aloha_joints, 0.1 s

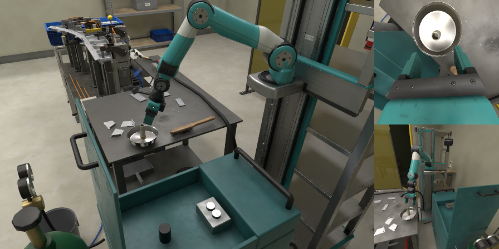R joints 28 59 99 2 2 4, 695 -359 199, 29 -19 -94, -55 -84 0, 70. Torso joints 840. Camera 1040 620 851, -40 -73 -56, -88 48 1
[0.494, 1.027, 1.733, 0.028, 0.028, 0.076, 0.75, 0.840]

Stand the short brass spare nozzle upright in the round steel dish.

[0.492, 0.958, 1.810, 0.029, 0.023, 0.079, 0.77, 0.840]
